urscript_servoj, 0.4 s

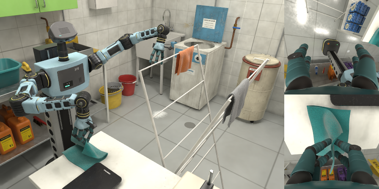R joints 92 44 -84 84 86 -102 130, 536 -255 956, -1 -11 -99, 0 -99 11, 0, tips 18 -6 131, 19 10 132, -19 12 130, -19 -2 130. L joints 143 56 -129 54 -52 112 -78, 468 450 1155, 3 -33 -94, 22 -92 33, 112, tips 19 66 131, 19 -66 131, -19 -66 131, -19 66 131. Torso joints 632. Camera 1311 -775 1701, -54 69 -48, 78 63 2
servoj([1.6127, 0.7661, -1.4585, 1.4687, 1.5054, -1.7848, 2.2615]) # right
rq_move(254) # right
set_thumb([0.018, -0.006, 0.131]) # right
set_index([0.019, 0.010, 0.132]) # right
set_middle([-0.019, 0.012, 0.130]) # right
set_ring([-0.019, -0.002, 0.130]) # right
servoj([2.4945, 0.9856, -2.2547, 0.9418, -0.9023, 1.9473, -1.3637]) # left
rq_move(0) # left
set_thumb([0.019, 0.066, 0.131]) # left
set_index([0.019, -0.066, 0.131]) # left
set_middle([-0.019, -0.066, 0.131]) # left
set_ring([-0.019, 0.066, 0.131]) # left
set_torso([0.632])

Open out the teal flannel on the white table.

servoj([1.6010, 0.7892, -1.4582, 1.4839, 1.4995, -1.7647, 2.2542]) # right
set_thumb([0.018, 0.008, 0.124]) # right
set_index([0.019, -0.011, 0.121]) # right
set_middle([-0.019, -0.004, 0.122]) # right
set_ring([-0.019, 0.015, 0.120]) # right
servoj([2.4950, 0.9858, -2.2547, 0.9427, -0.9024, 1.9473, -1.3629]) # left
